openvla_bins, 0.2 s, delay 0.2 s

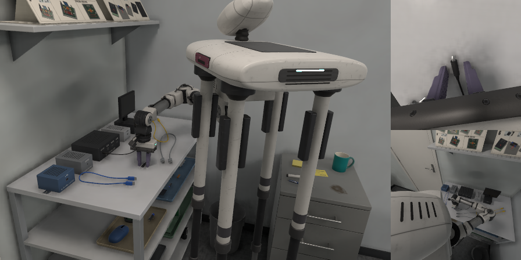R -239 157 1439, -5 93 36, -98 -12 18, 29. Base. Camera 686, 4 -93 -36

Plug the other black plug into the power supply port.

128 128 128 128 128 128 0 128 128 128
